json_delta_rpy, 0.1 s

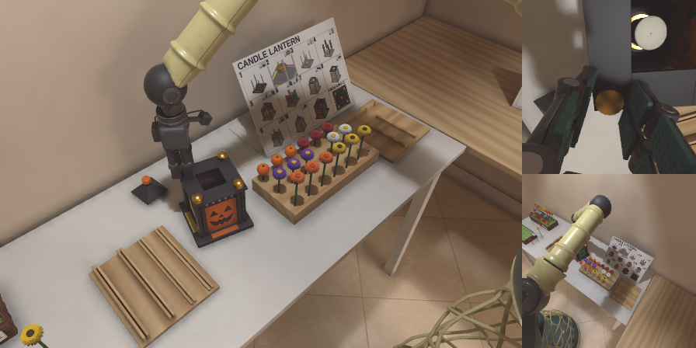R 804 -332 172, 0 0 -100, -26 97 0, 33. Base. Camera 502 324 878, 11 -68 -73, -99 -16 0

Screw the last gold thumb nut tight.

{"arm": {"grip": 0.29}}
